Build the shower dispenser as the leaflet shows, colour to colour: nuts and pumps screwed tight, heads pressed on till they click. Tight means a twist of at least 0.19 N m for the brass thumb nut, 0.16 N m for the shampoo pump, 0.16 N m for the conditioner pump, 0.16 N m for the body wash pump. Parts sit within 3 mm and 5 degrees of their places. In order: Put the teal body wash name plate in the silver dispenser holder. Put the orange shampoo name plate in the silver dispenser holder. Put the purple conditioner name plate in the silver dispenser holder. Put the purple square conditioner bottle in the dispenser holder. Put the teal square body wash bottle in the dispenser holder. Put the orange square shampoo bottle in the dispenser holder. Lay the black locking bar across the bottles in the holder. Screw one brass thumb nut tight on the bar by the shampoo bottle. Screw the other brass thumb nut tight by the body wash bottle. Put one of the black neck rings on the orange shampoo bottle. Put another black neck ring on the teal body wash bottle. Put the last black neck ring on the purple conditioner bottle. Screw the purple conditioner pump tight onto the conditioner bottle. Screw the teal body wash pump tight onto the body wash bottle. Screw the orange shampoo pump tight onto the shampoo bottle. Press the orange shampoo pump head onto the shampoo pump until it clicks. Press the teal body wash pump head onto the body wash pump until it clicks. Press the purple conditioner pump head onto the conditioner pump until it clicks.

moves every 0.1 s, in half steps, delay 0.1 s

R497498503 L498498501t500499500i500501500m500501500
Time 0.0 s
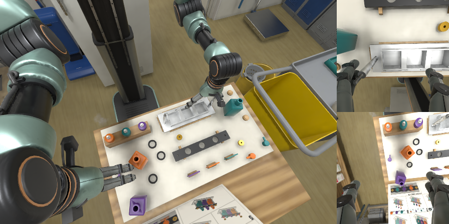C567 R465598244500600500595500532126t500425646i512574647m488574647e431567312 L545647323500600500405500469126t500575645i512426647m488426647e522598399

R498504504499500496500 L498484501t500491500i500509500m500509500
R501512507499500487500 L498460501t500488500i500512500m500512500
R501522513499498477500 L506438500500506500500t500489500i500511500m500511500
R499528520496498469500 L520426498500516500500t500491500i500511500m500511500
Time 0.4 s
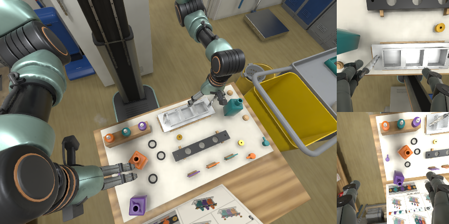C567 R465601245508600499594492532126t500425646i512574647m488574647e429571314 L546640323500600500405500470110t500564646i512437647m488437647e525597398

R498534528495498464500 L550438496500532500500t500493500i500511500m500511500
R497530532495498464500 L577472494500548500500t500494500i500511500m500511500
R495528542494498463500 L596492490500560500500t500494500i500511500m500511500
R490524552495498464500 L598500491500562500500t500494500i500511500m500511500
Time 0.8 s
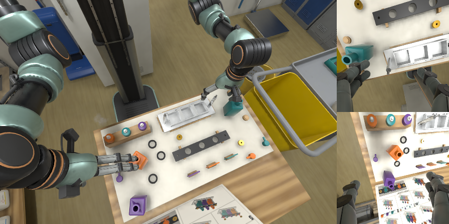C567 R466607251531595496590472534126t500425646i512574647m488574647e423581321 L558632321500600500400500497092t500557646i512448647m488448647e536593397

R482524564497498463500 L598500491500562500500t500493500i500511500m500511500
R474520576497496463500 L596498490499562498500t500492500i500511500m500511500
R469518592498496464500 L597498489499564498500t500491500i500512500m500512500
R468516600499496469500 L598498491499564498500t500491500i500512500m500512500
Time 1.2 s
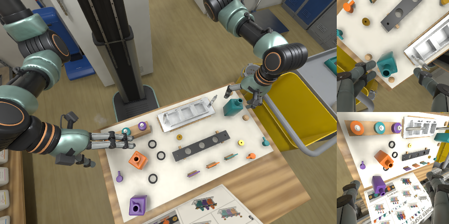C567 R462612268558581493577448537126t500425646i512574647m488574647e407596342 L583633318500600500412500547069t500548646i512462647m488462647e551583391

R468514603502494475500 L591506492499560498500t500491500i500512500m500512500
R468512603506494479500 L583520491499554498500t500491500i500513500m500513500
R468512600508494482500 L558530494499538498500t500489500i500511500m500511500
R468512600511494485500 L526536496500520497500t500488500i500506500m500506500
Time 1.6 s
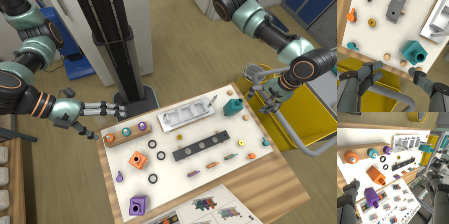C567 R457615290570571498566436538126t500425646i512574647m488574647e393601363 L600637316499600500435499576044t500537646i512476647m488476647e556577382

R467510599512494489500 L503526500t500487500i500504500m500504500
R465512600512494492500 Li500501500
R466512597513494494500 Lt500493498i500507498m500507498
R465514600516494497500 Lt500495500i500501500m500501500
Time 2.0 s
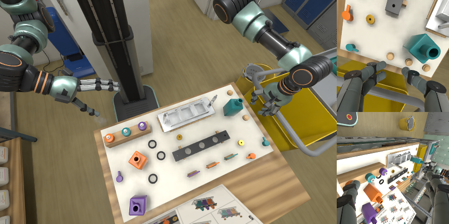C567 R451617309574567505561429536126t500425646i512574647m488574647e384599377 L601640316500600500437500578029t500525646i512479647m488480647e555578380

R464516598518494500500 Lt500493498i500505499m500504499
R464518596520496501500 L497498500t500488497i500507498m500507498
R461520595521496503500 Lt500499500i500498500m500498500
R459522592520494504500 Lt500503501
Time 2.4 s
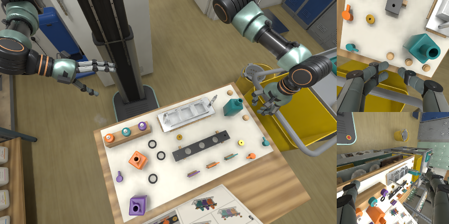C567 R443621333574565518560424526126t500425646i512574647m488574647e370591396 L601640315500600500437500578012t500515643i512486645m488486645e555578380

R462520578518494505500
R471516560515496505500
R482510537510498505500
R492504515
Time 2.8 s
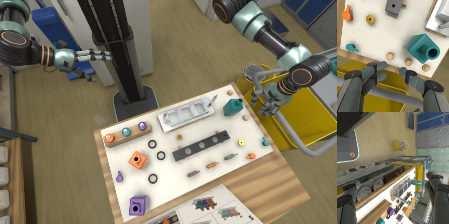C567 R437625346571565527562424520126t500425646i512574647m488574647e364585404 L601640316500600500437500578023t500521645i512480646m488481646e555578380

hold
hold
hold
hold
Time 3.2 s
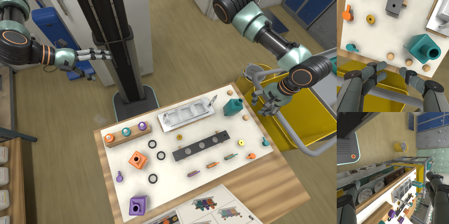C567 R437625346571565527562424520126t500425646i512574647m488574647e364585404 L601640315500600500437500578023t500521645i512480646m488481646e555578380

hold
R495498504 L495496504
hold
L497496503
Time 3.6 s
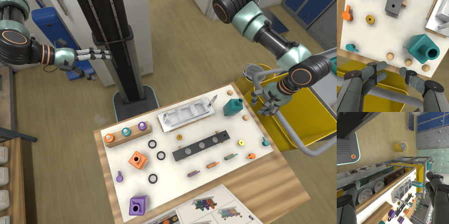C567 R437625347571565527562424520126t500425646i512574647m488574647e364584404 L601640316500600500437500578023t500521645i512480646m488481646e555578381

hold
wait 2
B502500491
B505501475
B508502458
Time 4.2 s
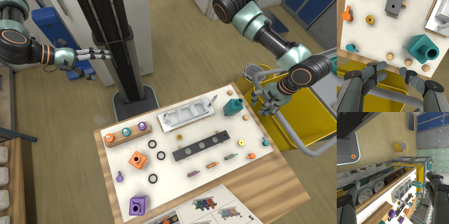C567 R436625347571565526563424519126t500425646i512574647m488574647e364584406 L599640313500600500439500579023t500521645i512480646m488481646e554578376

R497500497 B510503446
B512503440
B512502439
B510502448
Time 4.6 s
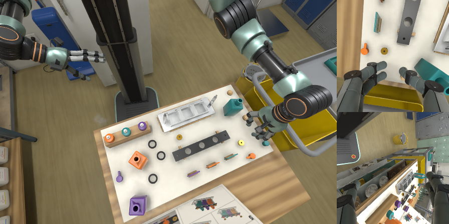C567 R430625344574565514565424508126t500425646i512574647m488574647e369584414 L586640283500600500452500588023t500521645i512480646m488480646e552578353

B508501460
B504501477
hold
hold
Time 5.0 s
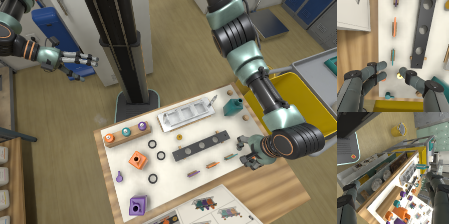C567 R426625342576565506565424501126t500425646i512574647m488574647e371584418 L575640267500600500461500592023t500521645i512480646m488480646e549578343

hold
hold
hold
hold
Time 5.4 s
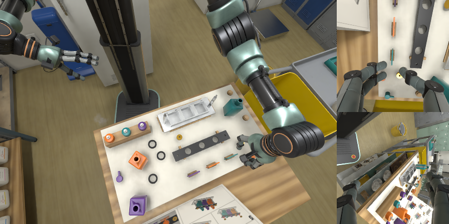C567 R426625343575565506565424502126t500425646i512574647m488574647e371584418 L575640268500600500461500592023t500521645i512480646m488480646e549578343

hold
hold
hold
L500500503
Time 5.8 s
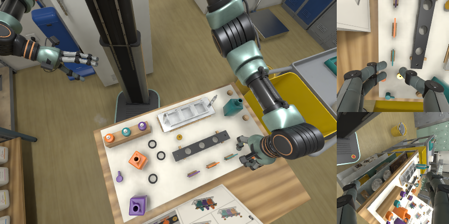C567 R426625343575565506565424502126t500425646i512574647m488574647e371584418 L575640267500600500461500592023t500521645i512480646m488480646e549578343

L498514501
L497528500
L497540500
L497548503
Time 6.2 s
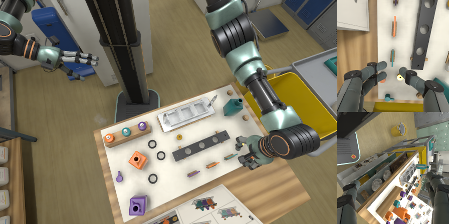C567 R426625343575565506565424502126t500425646i512574647m488574647e371584418 L575644267500600500461500592023t500521645i512480646m488480646e547579341

L498540504
L498528504
L498512501
L498502501
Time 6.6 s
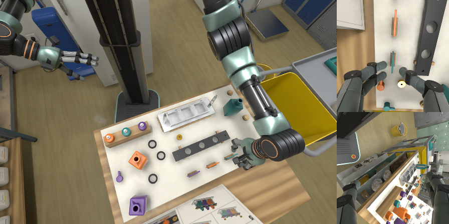C567 R426625343575565506565424502126t500425646i512574647m488574647e371584418 L575652268500600500461500592023t500521645i512480646m488480646e545579340

hold
hold
L498514501
L497530500
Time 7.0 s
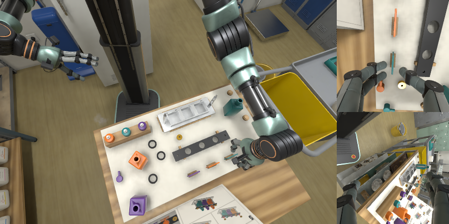C567 R426625343575565506565424502126t500425646i512574647m488574647e371584418 L575654268500600500461500592023t500521645i512480646m488480646e545579339

L496532498
L497526500
L498514501498500501500
L498502501
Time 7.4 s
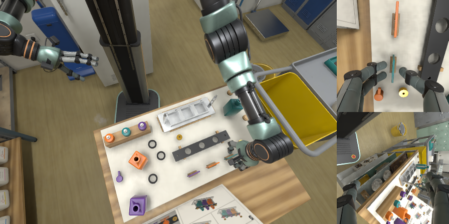C567 R426625342575565506565424502126t500425646i512574647m488574647e371584418 L575660267500600500461500592023t500521645i512480646m488480646e543579337

hold
hold
Lt500496500i500503500m500503500
Li500504500m500504500
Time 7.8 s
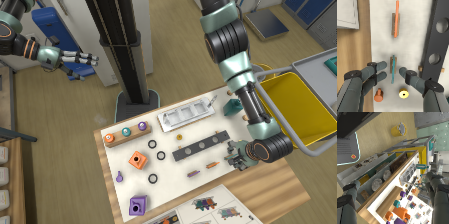C567 R426625343575565506565424502126t500425646i512574647m488574647e371584418 L575660267500600500461500592023t500521645i512480646m488480646e543578336

Lt500496500
Lt500496500i500504500m500504500
Lt500496500i500504500m500504500
Lt500496500i500504500m500504500
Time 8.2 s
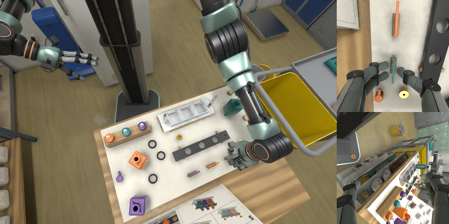C567 R426625343575565506565424502126t500425646i512574647m488574647e371584418 L575660267500600500461500592013t500515645i512485646m488485646e543578336

Lt500496500i500504500m500504500
Lt500496500i500504500m500504500
Lt500496500i500504500m500504500
Lt500496500i500504500m500504500
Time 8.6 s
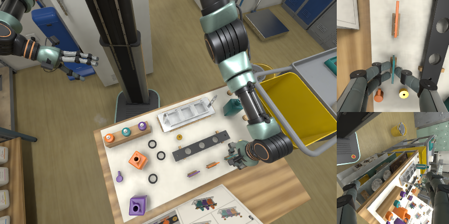C567 R426625343575565506565424502126t500425646i512574647m488574647e371584418 L575660267500600500461500592004t500511645i512490646m488490646e543579336

Lt500496500i500504500m500504500
Lt500501500i500502500m500500501
Lt500495497i500504498m500504498
Lt500489494i500508496m500508496
L500494503t500484492i500511495m500512494
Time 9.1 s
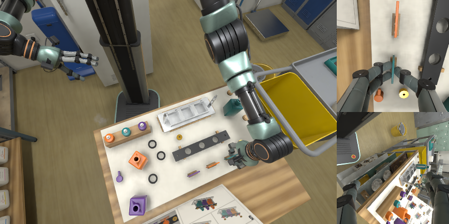C567 R426625343575565506565424502126t500425646i512574647m488574647e371584418 L575660267500600500461500592001t500510645i512492646m488492647e543578336

L498476501
L494458505
L475456520500500497500
L451466538
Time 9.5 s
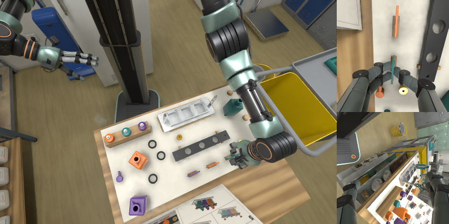C567 R426625342575565506565424502126t500425646i512574647m488574647e371584418 L575656267500600499461500592000t500508644i512492646m488492646e544579339

L427476556503500497500
L415484564503500497500
L408490568502500496500
L409490567502500496500
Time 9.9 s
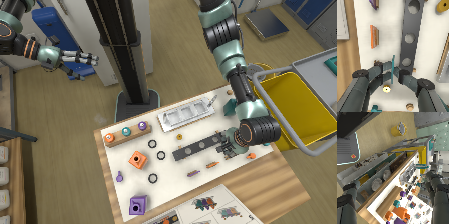C567 R426625343575565506565424502126t500425646i512574647m488574647e371584418 L559650279503600501461501592000t500508644i512492646m488492646e543589360

L408490568503500497500
L411490568503500497500
L409492569503500497500
L408490568503500497500
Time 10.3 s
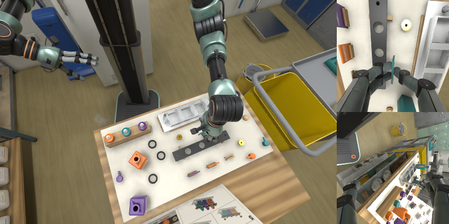C567 R426625343575565506565424502126t500425646i512574647m488574647e371584418 L540648294506600502462501592000t500508644i512492646m488492646e534595374

L411490565503500497500
L411490565502500496500
L411490565502500496500
L420494560502500496500
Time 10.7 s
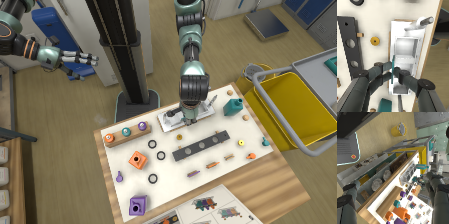C567 R426625343575565506565424502126t500425646i512574647m488574647e371584418 L521646309509600503462501592000t500508644i512492646m488492646e514599387

L445508543503500497500
L470522524
L491518508
L500508500
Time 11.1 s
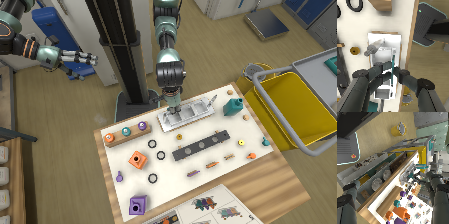C567 R426625343576565506565424502126t500425646i512574647m488574647e371584418 L510649317511599504462500592000t500508644i512492646m488492646e500599393

hold
L500498500
L498498501
L500504503495500497500
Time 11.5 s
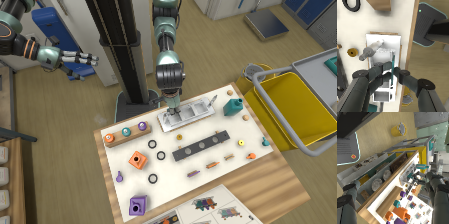C567 R426625343575565506565424502126t500425646i512574647m488574647e371584418 L510649317510599504462500592000t500508644i512492646m488492646e500599393

L500510503490500495500
L500508503492500497500
L501506502495500497500
L502506499
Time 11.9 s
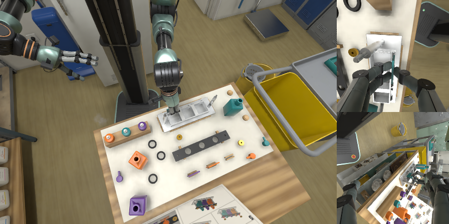C567 R426625343576565506565424502126t500425646i512574647m488574647e371584418 L510651317513599499462506592000t500508644i512492646m488492646e498598397

L500508497
L500508497
L499508498
L497504500
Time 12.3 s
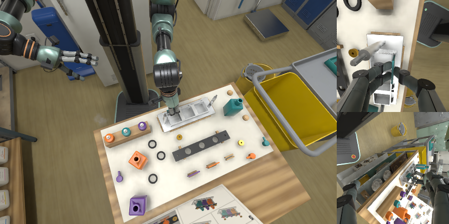C567 R426625343575565506565424502126t500425646i512574647m488574647e371584418 L510653316513599498462507592000t500508644i512492646m488492646e497598396

L497502500500500503500
L501502502497500508500
L505502503493500514500
L508504503493502514500t500487494i500511495m500511495
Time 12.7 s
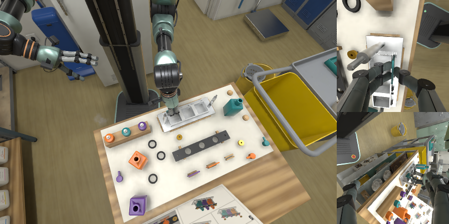C567 R426625343576565506565424502126t500425646i512574647m488574647e371584418 L510653316511599497462507592000t500508644i512492646m488492646e500598397

L505504503495500512500
L503506503497500508500
L503510503
L500514503
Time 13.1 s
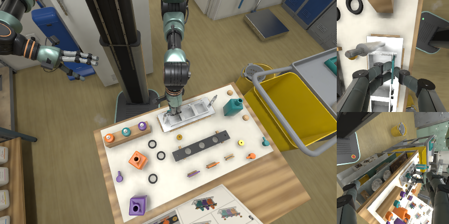C567 R426625343575565506565424502126t500425646i512574647m488574647e371584418 L511655317502600494462507592000t500508645i512492646m488492646e510597400

L498514501
hold
hold
hold
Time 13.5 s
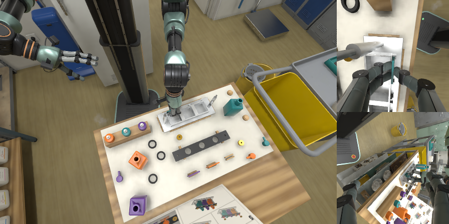C567 R426625343575565506565424502126t500425646i512574647m488574647e371584418 L511657317502600494462507592000t500508645i512492646m488492646e509597400

hold
L500500500
L502502499
hold
hold
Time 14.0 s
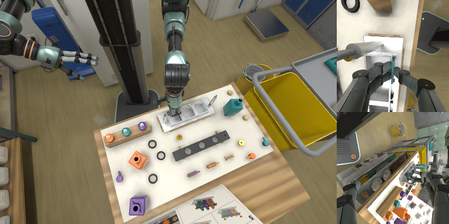C567 R426625343575565506565424502126t500425646i512574647m488574647e371584418 L511657317502600494462507592000t500508645i512492646m488492646e509597400

Lt500490495i500509496m500509496
Lt500497499i500503499m500503499
Lt500501500i500499500m500499500
Lt500502500i500498500m500498500
Lt500503500i500497500m500497500
L500500500t500504500i500496500m500496500
Lt500511500i500490500m500490500
